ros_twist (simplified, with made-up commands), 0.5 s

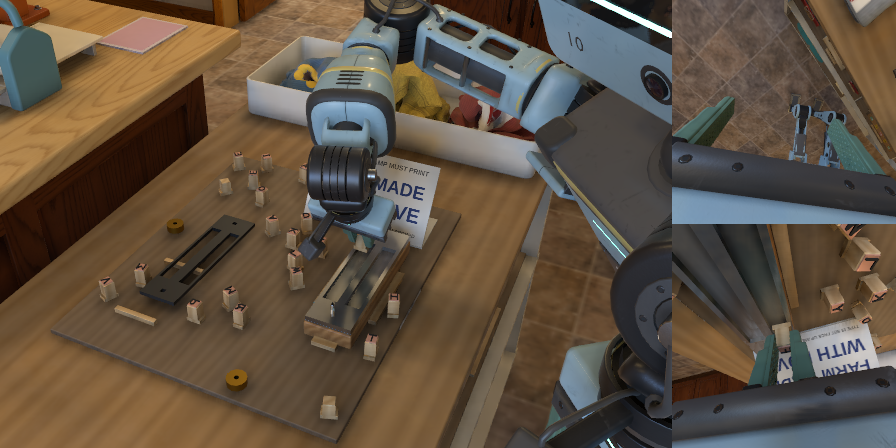R 378 -342 74, -29 -45 -85, 78 -62 6, 15. L 414 307 329, 0 0 -100, 0 -100 0, 110. Base. Camera 630 496 737, -20 -78 -59, -97 23 2

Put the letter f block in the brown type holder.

right_twist: {linear: {x: -0.015, y: -0.006, z: -0.003}, angular: {x: 0.00, y: 0.00, z: 0.02}}
right_gripper: {position: 0.009}
left_twist: {linear: {x: 0.000, y: 0.000, z: 0.000}, angular: {x: 0.00, y: 0.00, z: 0.00}}
left_gripper: {position: 0.110}
cmd_vel: {linear: {x: 0.000, y: 0.000}, angular: {z: 0.000}}
